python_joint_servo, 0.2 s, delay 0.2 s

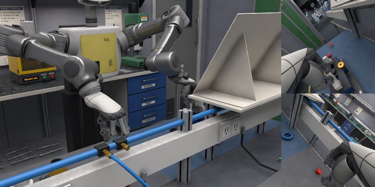R joints 85 66 -91 84 89 -39 21, 793 -355 141, 0 0 -100, 95 32 0, 32, tips 15 26 134, 26 75 136, 7 75 136, -11 43 71. L joints 106 25 -111 84 103 -96 164, 672 108 118, -1 6 -100, 6 -100 -6, 0, tips 17 -40 133, 18 -60 135, 7 -49 68, -12 -46 60. Torso joints 706. Camera 1452 -762 501, -76 59 -27, 62 79 -2
right.servo_j([1.478, 1.152, -1.597, 1.458, 1.551, -0.678, 0.361])
right.gripper.move(0.032)
right.move_thumb(0.015, 0.026, 0.134)
right.move_index(0.026, 0.075, 0.136)
right.move_middle(0.007, 0.075, 0.136)
right.move_ring(-0.011, 0.043, 0.071)
left.servo_j([1.858, 0.442, -1.938, 1.468, 1.804, -1.681, 2.860])
left.gripper.move(0.000)
left.move_thumb(0.017, -0.040, 0.133)
left.move_index(0.018, -0.060, 0.135)
left.move_middle(0.007, -0.049, 0.068)
left.move_ring(-0.012, -0.046, 0.060)
torso.move(0.706)

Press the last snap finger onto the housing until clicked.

right.servo_j([1.479, 1.155, -1.597, 1.462, 1.549, -0.678, 0.364])
right.gripper.move(0.033)
left.servo_j([1.866, 0.447, -1.933, 1.473, 1.810, -1.688, 2.858])
left.move_thumb(0.017, -0.047, 0.132)
left.move_index(0.019, -0.051, 0.132)
left.move_middle(0.007, -0.048, 0.068)
left.move_ring(-0.012, -0.047, 0.060)
